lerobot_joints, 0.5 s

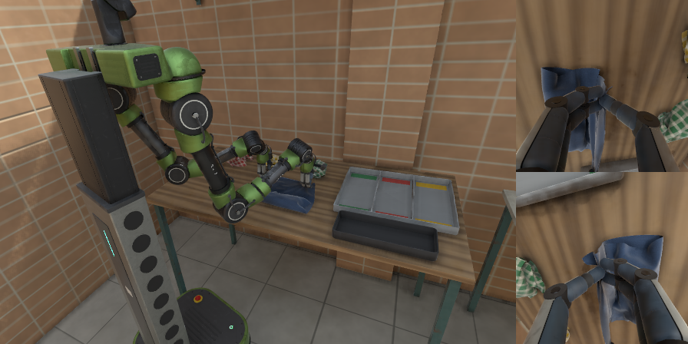R joints 15 8 107 21 -71 155, 587 -303 91, 15 4 -99, -97 -20 -15, 0, tips 0 -5 141, 12 6 144, -12 6 144. L joints -43 20 92 -38 -82 -130, 544 -93 95, 14 4 -99, 97 20 14, 0, tips 0 5 142, 12 -7 144, -12 -5 144. Torso joints 651. Base. Camera -375 -928 771, 63 62 -47, 66 -74 -8
{"right_j1.pos": 14.6, "right_j2.pos": 8.4, "right_j3.pos": 107.4, "right_j4.pos": 21.1, "right_j5.pos": -71.5, "right_j6.pos": 155.2, "right_grip.pos": 0, "right_thumb_x.pos": 0.0, "right_thumb_y.pos": -4.6, "right_thumb_z.pos": 141.1, "right_index_x.pos": 11.5, "right_index_y.pos": 5.7, "right_index_z.pos": 144.5, "right_middle_x.pos": -11.5, "right_middle_y.pos": 6.1, "right_middle_z.pos": 144.3, "left_j1.pos": -42.9, "left_j2.pos": 19.8, "left_j3.pos": 92.3, "left_j4.pos": -38.4, "left_j5.pos": -81.7, "left_j6.pos": -130.5, "left_grip.pos": 0, "left_thumb_x.pos": 0.0, "left_thumb_y.pos": 4.7, "left_thumb_z.pos": 141.6, "left_index_x.pos": 11.5, "left_index_y.pos": -7.1, "left_index_z.pos": 144.3, "left_middle_x.pos": -11.5, "left_middle_y.pos": -5.5, "left_middle_z.pos": 144.1, "t1.pos": 650.7, "forward.pos": 0.0, "left.pos": 0.0, "turn_left.pos": 0.0}

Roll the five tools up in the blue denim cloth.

{"right_j1.pos": 17.7, "right_j2.pos": 3.9, "right_j3.pos": 114.8, "right_j4.pos": 25.0, "right_j5.pos": -71.9, "right_j6.pos": 153.2, "right_grip.pos": 0, "right_thumb_x.pos": 0.0, "right_thumb_y.pos": 10.3, "right_thumb_z.pos": 133.0, "right_index_x.pos": 11.5, "right_index_y.pos": -8.2, "right_index_z.pos": 137.4, "right_middle_x.pos": -11.5, "right_middle_y.pos": -7.1, "right_middle_z.pos": 138.1, "left_j1.pos": -48.0, "left_j2.pos": 17.0, "left_j3.pos": 98.7, "left_j4.pos": -44.1, "left_j5.pos": -84.9, "left_j6.pos": -129.2, "left_grip.pos": 0, "left_thumb_x.pos": 0.0, "left_thumb_y.pos": -11.0, "left_thumb_z.pos": 132.6, "left_index_x.pos": 11.5, "left_index_y.pos": 6.9, "left_index_z.pos": 137.3, "left_middle_x.pos": -11.5, "left_middle_y.pos": 8.3, "left_middle_z.pos": 137.2, "t1.pos": 650.7, "forward.pos": 0.0, "left.pos": 0.0, "turn_left.pos": 0.0}
